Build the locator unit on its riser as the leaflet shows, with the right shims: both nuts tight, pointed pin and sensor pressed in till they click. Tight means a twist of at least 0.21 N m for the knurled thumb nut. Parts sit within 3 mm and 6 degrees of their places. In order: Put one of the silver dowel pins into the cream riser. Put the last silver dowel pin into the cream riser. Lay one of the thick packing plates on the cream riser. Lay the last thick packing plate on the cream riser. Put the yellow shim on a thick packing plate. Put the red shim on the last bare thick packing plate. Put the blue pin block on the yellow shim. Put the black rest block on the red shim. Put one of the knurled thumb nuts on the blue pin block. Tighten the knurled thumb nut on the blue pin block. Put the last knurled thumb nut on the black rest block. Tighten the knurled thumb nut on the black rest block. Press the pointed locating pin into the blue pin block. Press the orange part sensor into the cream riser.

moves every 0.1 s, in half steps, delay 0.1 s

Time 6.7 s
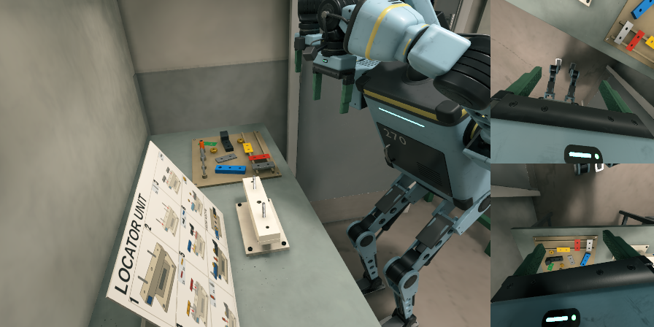C531 R551565498500600500537500407110e581523568 L553568435499600500463499593110e599536376

hold
B504502500
B513507500
B525514500
B537521500
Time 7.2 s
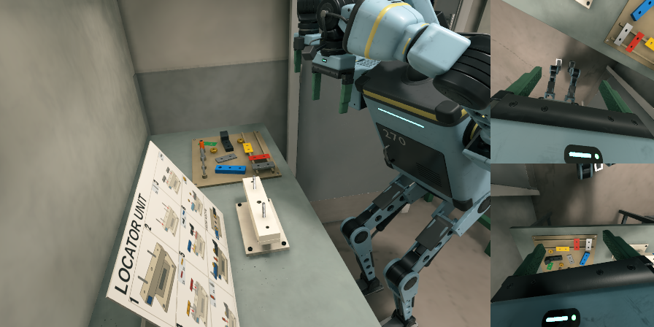C531 R549565496500600500537500407110e580523566 L552567433499600500463500593110e597536374

B546527500
B551530499
B553530499
B551528500
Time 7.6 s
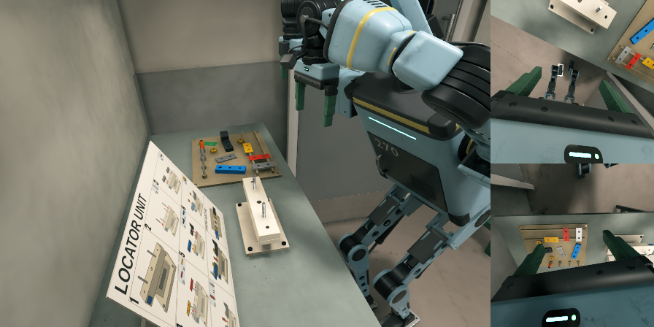C531 R534565477500600500536500407110e567523550 L536568414499600500463499593110e584536357

B545525500
B535520500
B525514500
B512507500
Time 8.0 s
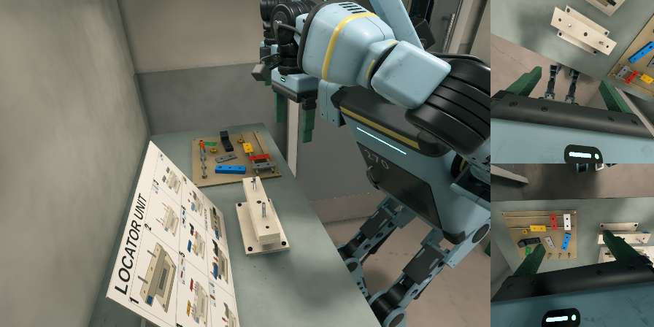C531 R520565461500600501536500407110e552523533 L523568397500600501463499593110e570536340

hold
hold
hold
hold
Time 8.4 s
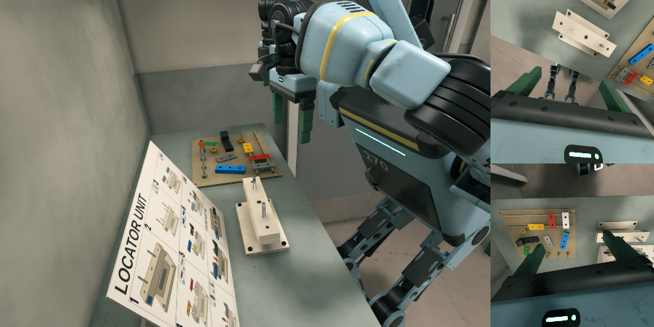C531 R520565460500600500536500407110e550523530 L522568397499600500463500593110e567536337

hold
hold
hold
hold
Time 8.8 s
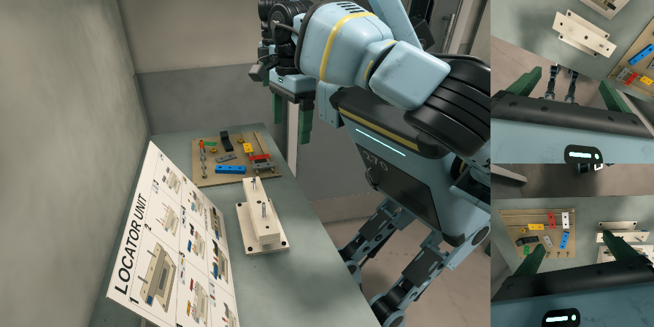C531 R520565460500600500536500407110e550523530 L522568396499600500463499593110e567536337

R500494500 L500494500e492508500
R502480500e496488504 L500480500e480514499
R502462500500500502500e494474504 L502462502500500502500e476510503
R500450500e498464502 L502448500e478498509
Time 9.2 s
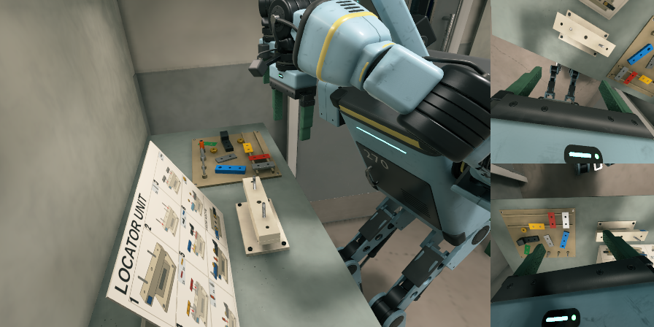C531 R520562460500600500536500407110e550522530 L522565396499600500463499593110e566538337

R502448502e500460500 L502446500e483490513
R502452502e502458500 L500452500e489482514
R500456500e504458500 L500456500e498472510
R500460500e504458500 L500460500e502466506
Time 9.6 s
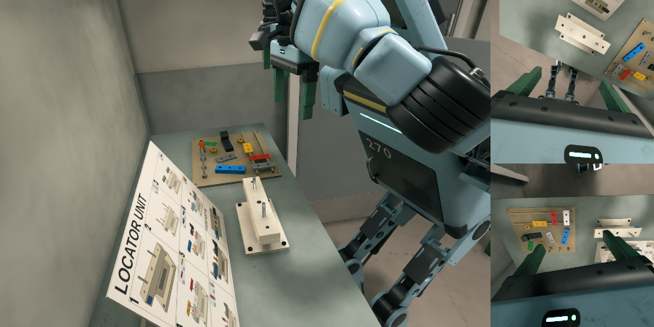C531 R520551460499600500536500407110e550514530 L522553396499600500463499593110e562536339

R500460500e504458500 L500460500e506462506
R498462498e502458500 L500464500e506462504
R498474498e500458500 L498476500e506466502
R496490498500500498500e498472502 L496492500500500498500e502480498
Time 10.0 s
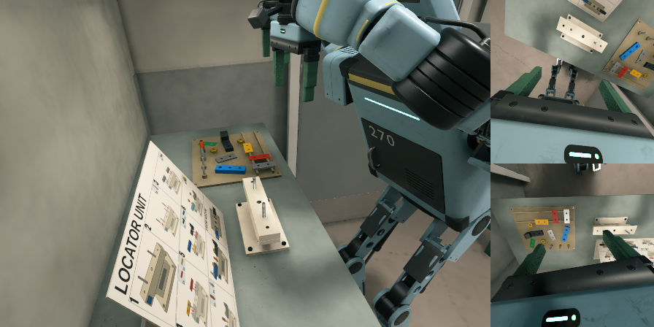C531 R520542460499600500536500407110e551504530 L523545397499600500463499593110e563528341

L496502498
R498504500
hold
hold
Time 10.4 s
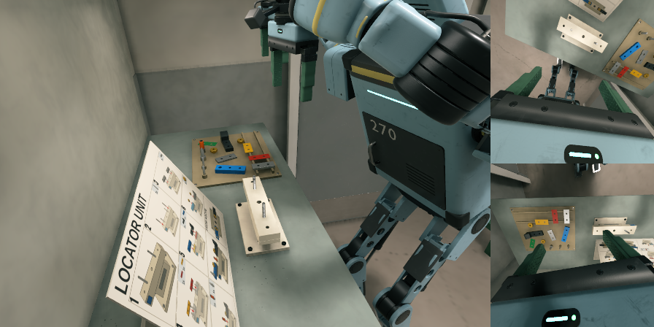C531 R519543460500600500536500407110e550501530 L522545396500600500463500593110e563526340

L507498488e511490486
L511500473e521482471
L518500455e534474456
L523498441e547468446
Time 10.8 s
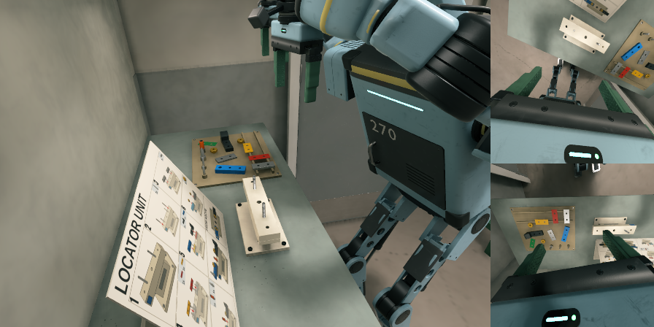C531 R520542460500600500536500407110e550501530 L523545393499600500463500593110e565524337

L530498425e561466435
L534500414e571466431
L537498406e575476430
L539498402e567496431
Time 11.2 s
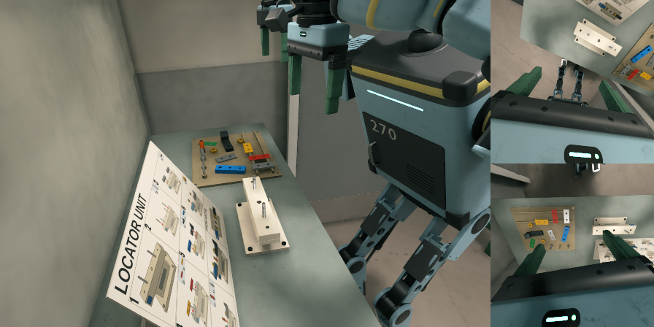C531 R520542460500600500536500407110e550501530 L530545376499600500463500593110e578517324

L539500400e559516433
L537500400e557524437
L537498402e557524443
L537498402e557524449
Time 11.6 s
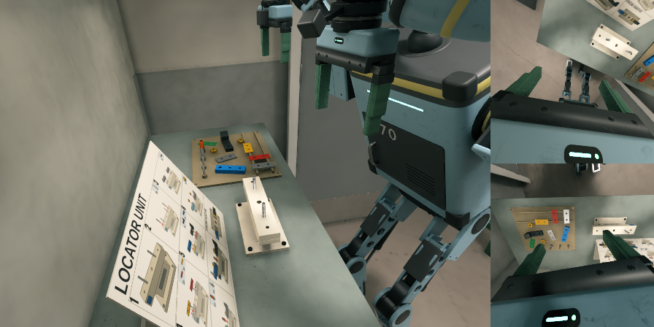C531 R520542460500600500536500407110e550501530 L538545354499600500463499593110e592519309

L537500406e556524455
L534502412500500498500e552524462
L528500425e543522470
L523500439e535516478
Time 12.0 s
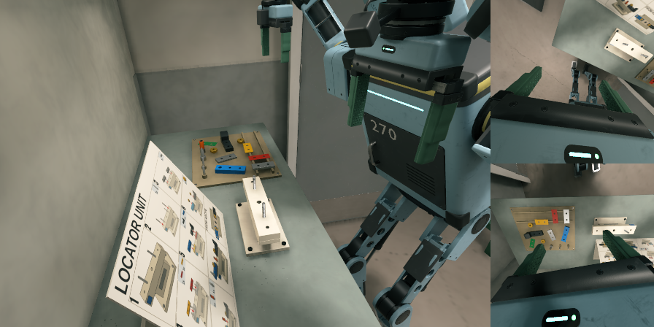C531 R520542460500600500536500407110e550501530 L546545335499600501463499593110e604525299

L518498457e529508485
L511500471e520502493
L505500484
hold
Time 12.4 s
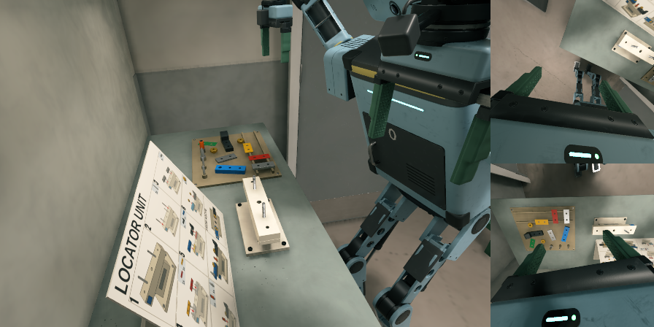C531 R520542460500600500536500407110e550501530 L549545326499600501463499593110e611527296

hold
hold
R498500502 L500500500
R496500504500502500500
R494498510498504502500
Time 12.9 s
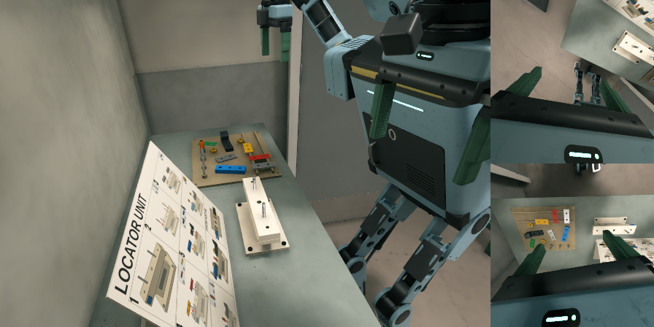C531 R519542460500600500536500407110e550501530 L549545326499600500463499593110e611527296

R489496518498506502500
R485494525496508502500e513504519
R480494533496510504500e517506523
R476492539494514506500e519512529
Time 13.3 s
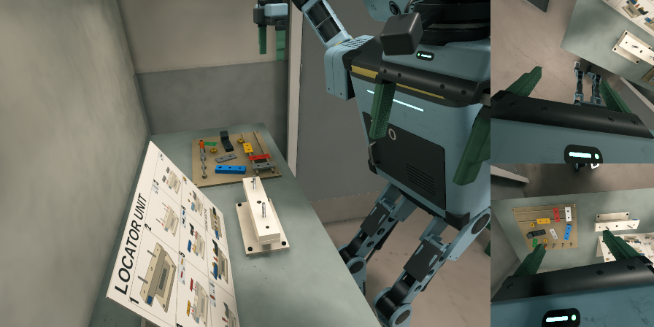C531 R517541464498600498532498405110e551502533 L549545326499600500463499593110e611527296

R472494547492516506500e518518533
R471494555492516506500e522520535
R471496563492518504500e522524539
R469500569490520504500e522530541
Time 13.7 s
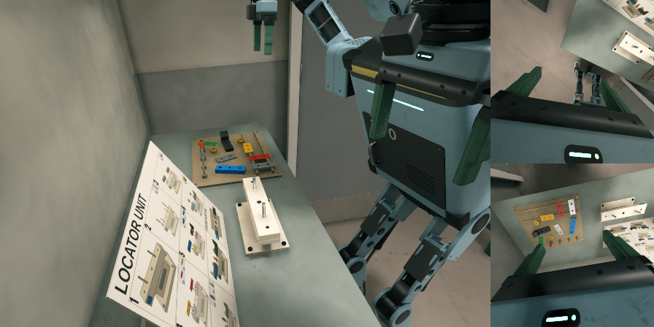C531 R511540475494600492520494402110e556506540 L549545326499600500463499593110e611527296

R469504573488520503500e524536543
R470510577488522503500e522542543
R470516579488522503500e520548543
R470524579488520501500e518552541
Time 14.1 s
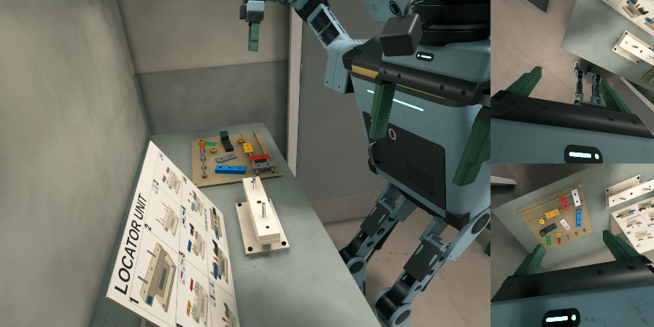C531 R504541491490598484505485401110e560513549 L549545326499600500463499593110e611527296

R470534577486518499500e514556539
R470542575486518497500e512562539
R471550569486516497500e502568534
R471560559486514495500e497570528
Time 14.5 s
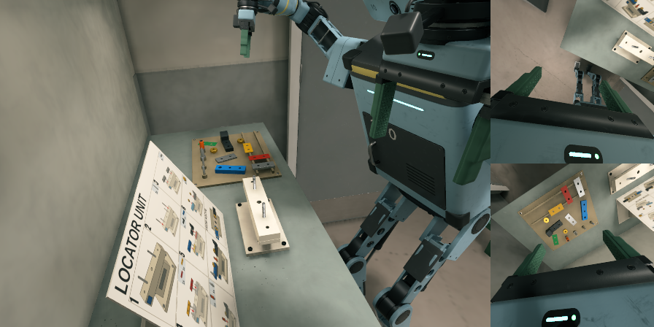C531 R497549507488596475491474404110e563526558 L549545326499600500463499593110e611527296

R472566547488512493500e491570522
R470572535488508491500
R469576523490504492500e476570509
R467578510492502492500e470568503
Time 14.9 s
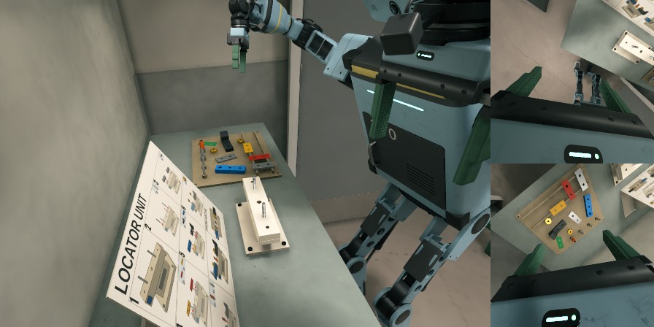C531 R491563516491594466482465408110e561541563 L549545326499600500463499593110e611527296

R466578496494500492500e464564496
R467578484494496492500e458558492
R467572472498494492500e455556484
R466566462500492494500e449548478
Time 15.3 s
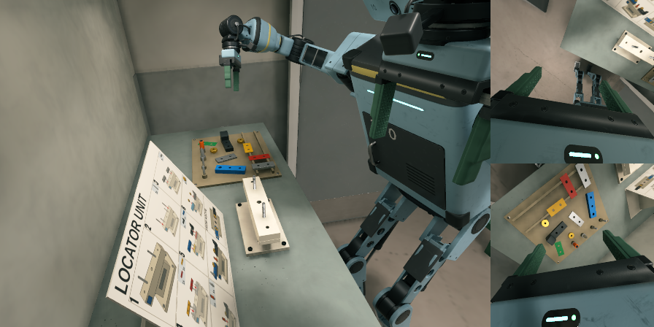C531 R484580515497592462481462409110e554555562 L549545326499600500463499593110e611527296

R466560454502488494500e447538473
R468554450506486496500e447526469
R469548444508486496500e444524463
R469538442510486498500e444516459
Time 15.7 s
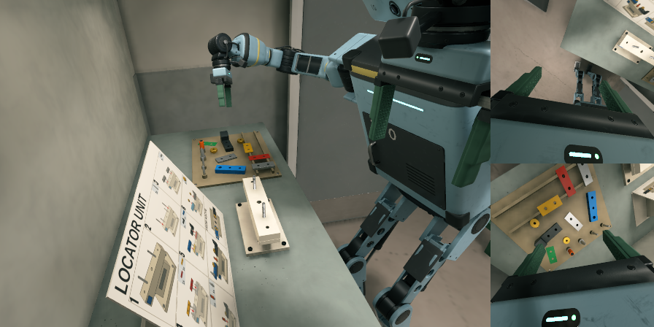C531 R477593505504593465488465407110e543564556 L549545326500600500463500593110e611527296

R471532447512486501500e448508459
R473526447514484503500e452500460
R474518449516484503500e456494460
R476512453516486505500e458486460
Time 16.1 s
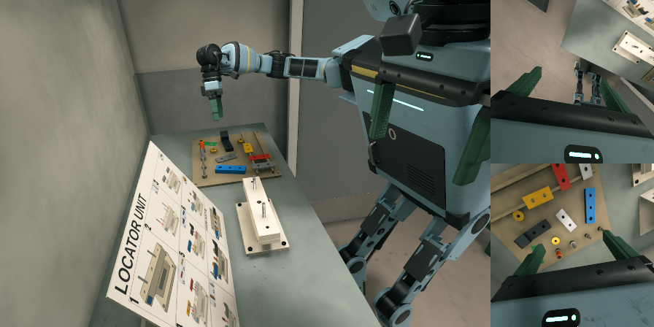C531 R471599494508596474499474404110e532566548 L549545326499600500463500593110e611527296

R478508459516488505500e464488462
R480502465516488507500e468484464
R481502469516490507500e472482467
R481498473514490507500e477484471
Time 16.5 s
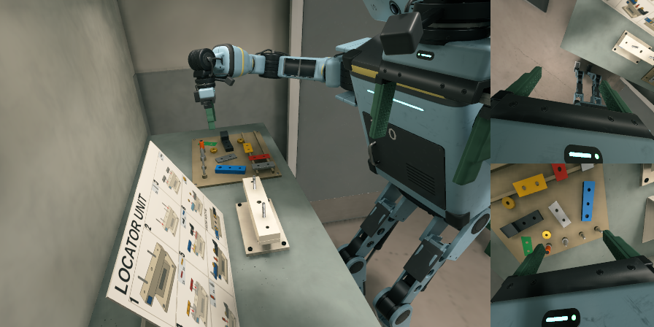C531 R466601485506599486509486401110e523563539 L549545326499600500463499593110e611527296

R483496477514492507500e479482473
R487496481512494505500e483480477
R489492485510494504500e485482479
R490492490508494504500e489488483
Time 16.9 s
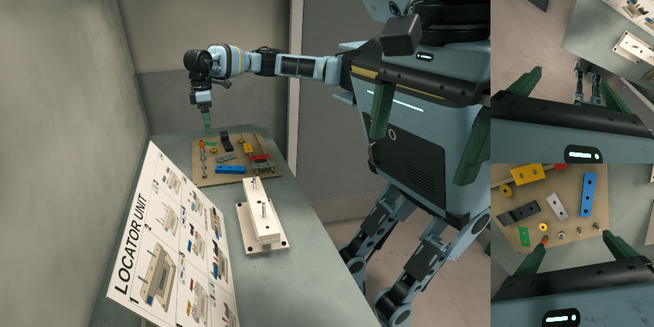C531 R463600480503600495514495401110e519559533 L549545326499600500463499593110e611527296

R492496494508496504500e493490488
R494498494
hold
hold
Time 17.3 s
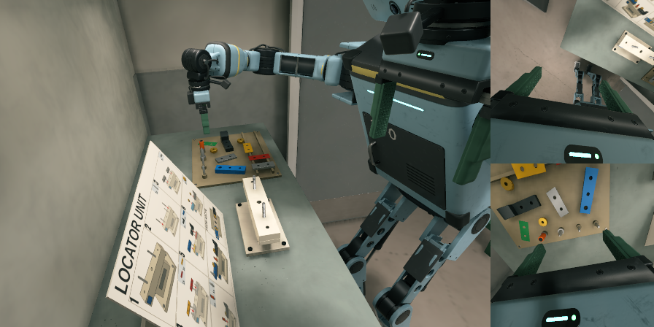C531 R461599479500600500517500401110e517557530 L549545326499600500463499593110e611527296

hold
R494512496500500500460
R488528489502500500460
R483546485502500500460
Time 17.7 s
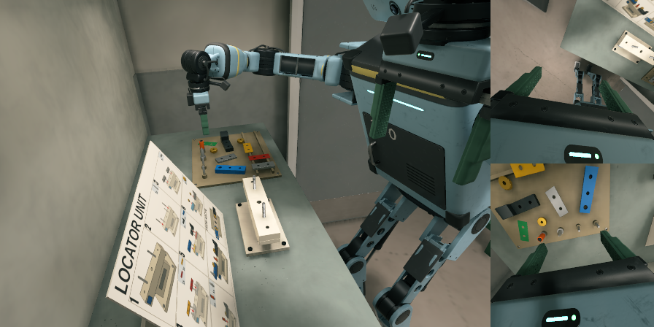C531 R461601478500600500517500401095e517557530 L549545326499600500463499593110e611527296

R481558483500500502460
R481568483500500502460
R483568485500500500465
R488562489
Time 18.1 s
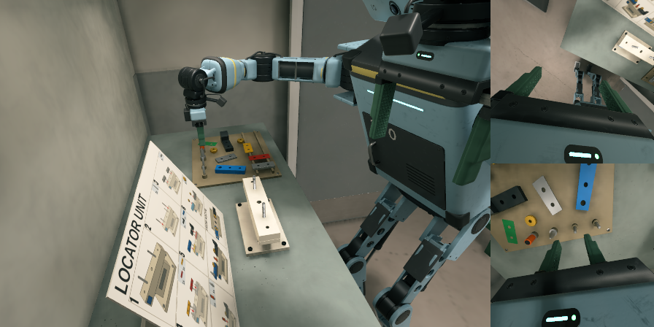C531 R457614475500600501517501401037e515562526 L549545326499600500463499593110e611527296

R494550496
R498534498
R498520500
R500510500
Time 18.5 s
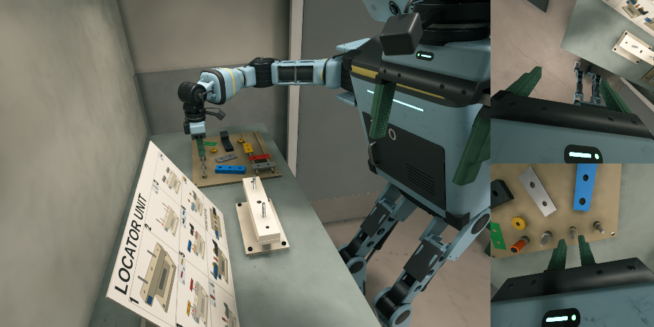C531 R456623474500600500517500401024e513566524 L549545326499600500463499593110e611527296

R500504500
hold
hold
R500500500
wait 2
R500510500
R502518500
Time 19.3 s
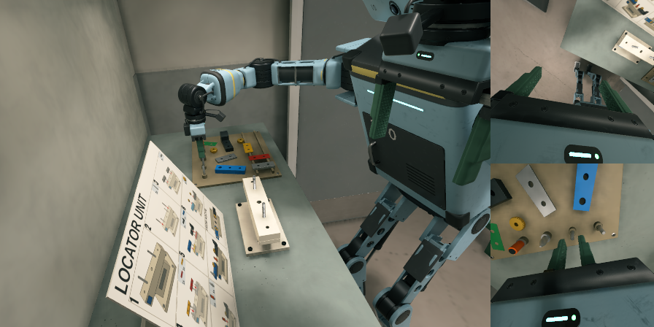C531 R456624474500600500517500401024e513567524 L549545326499600500463499593110e611527296

R502526500
R500530500
R500530500
R500520500
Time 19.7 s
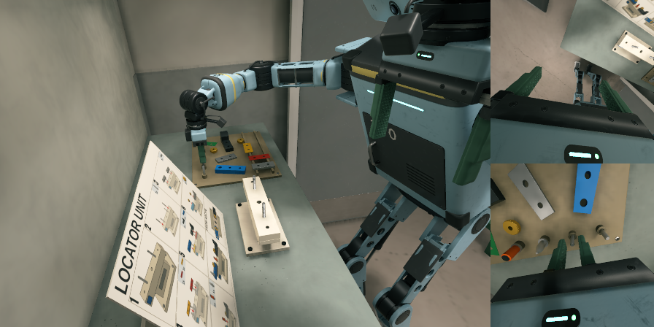C531 R456630474500600501517501401024e514569523 L549545326499600500463499593110e611527296

R500510500
hold
hold
R500500500500500500476
hold
